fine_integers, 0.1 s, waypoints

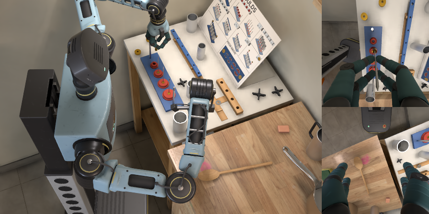R 410 -18 252, 0 0 -100, 0 100 0, 112, tips 19 -66 131, 19 66 131, -19 66 131, -19 -66 131. L 283 399 204, 1 0 -100, 93 36 1, 1, tips 19 8 131, 19 -9 131, -19 -6 131, -19 7 131. Base. Camera 271 -752 1550, 1 53 -85, 100 -1 0
41011,-1770,25171,10,-31401,34,11170,1857,-6584,13116,1857,6568,13122,-1857,6568,13122,-1857,-6568,13122,28314,39905,20396,17658,25860,160,75,1883,809,13130,1857,-886,13080,-1857,-628,13145,-1857,723,13129,0,0,0

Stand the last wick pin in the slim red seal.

41089,-1747,25145,12,-31416,28,11170,1857,-6583,13116,1857,6567,13123,-1857,6567,13123,-1857,-6567,13123,27020,40717,16178,17345,26157,-9,0,1877,630,13028,1957,-725,13029,-1857,-411,13112,-1857,449,13033,-2,-6,-3
